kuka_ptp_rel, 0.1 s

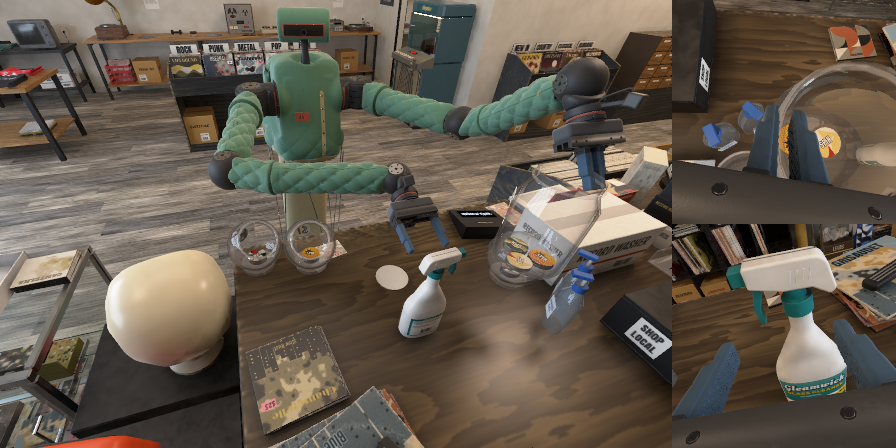R joints 86 17 -82 83 -164 69 76, 1057 69 227, 95 -1 -31, -1 -100 0, 80. L joints 90 26 -46 52 -128 81 3, 1146 352 399, 66 -8 -75, -18 -98 -5, 10. Torso joints 736. Camera 1498 -294 717, -74 23 -63, 29 96 1

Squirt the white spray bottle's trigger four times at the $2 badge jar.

R: PTP_REL {A1 0.66, A2 -0.05, A3 -0.79, A4 -0.18, A5 0.54, A6 -0.22, A7 0.49}
L: PTP_REL {A1 0.17, A2 -0.10, A3 -0.01, A4 -0.23, A5 0.01, A6 0.04, A7 -0.09}
L: GRIP(0.0)
SET_torso({t1 -1.9})
